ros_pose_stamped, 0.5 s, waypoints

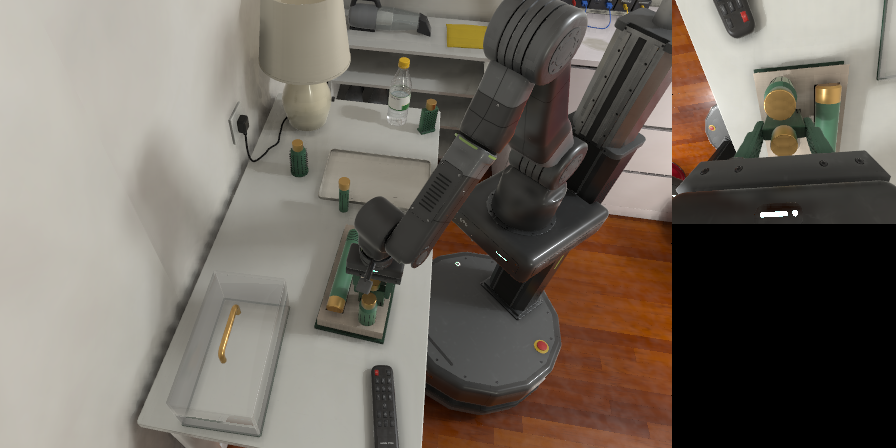R 502 -21 86, 0 -1 -100, 67 -74 0, 55. Base. Camera 865 370 945, -36 -52 -77, -83 56 1
pose: {position: {x: 0.5021, y: -0.0206, z: 0.0862}, orientation: {x: 0.934, y: 0.357, z: -0.002, w: 0.003}}
gripper: {position: 0.0549}
base: {forward: 0.0000, left: 0.0000, turn_left: 0.000}

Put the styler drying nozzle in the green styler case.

pose: {position: {x: 0.5023, y: -0.0214, z: 0.0866}, orientation: {x: 0.934, y: 0.357, z: -0.002, w: 0.003}}
gripper: {position: 0.0679}
